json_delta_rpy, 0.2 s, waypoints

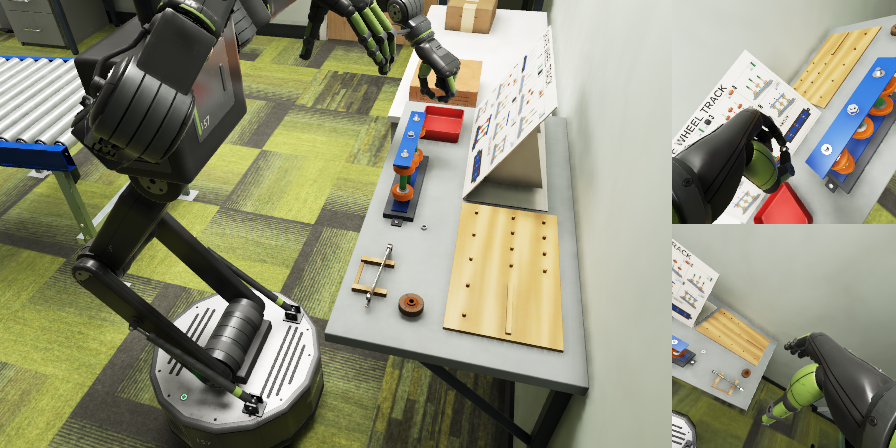R 405 -134 1282, 0 0 -100, 100 0 0, 96, tips 15 -12 123, 21 106 124, 4 106 125, -13 107 122, -28 104 102. L 498 325 976, 4 -2 -100, -91 42 -5, 2, tips 18 -35 106, 18 -58 108, 7 -45 62, -10 -43 56, -22 -41 51. Base. Camera 595 -816 1599, -22 71 -67, 96 27 -3

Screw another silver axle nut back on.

{"right": {"position": {"x": 0.2, "y": 0.2, "z": -0.2}}, "left": {"position": {"x": -22.3, "y": -28.3, "z": -4.2}, "rotation": {"roll": 0.5, "pitch": 1.3, "yaw": 7.0}, "grip": 0.00, "thumb": {"thumb_x": 0.7, "thumb_y": -5.9, "thumb_z": -2.7}, "index": {"index_x": 1.0, "index_y": 5.6, "index_z": -2.7}, "middle": {"middle_x": 0.0, "middle_y": 0.0, "middle_z": -0.1}, "ring": {"ring_x": -0.1, "ring_y": -0.2, "ring_z": -0.3}, "little": {"little_x": 0.3, "little_y": 0.0, "little_z": 0.0}}}
